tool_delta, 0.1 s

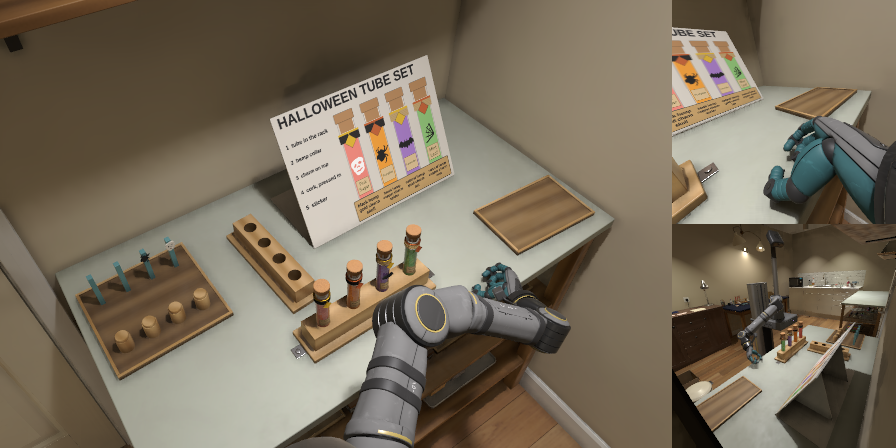R 296 943 698, -65 60 47, 56 -3 83, 14, tips 14 20 90, 14 58 92, 5 36 62. Base. Camera 960, 0 74 67, 100 0 0

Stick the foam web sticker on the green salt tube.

R502501499501485488501t500500500i500500500m500500500 B500500500
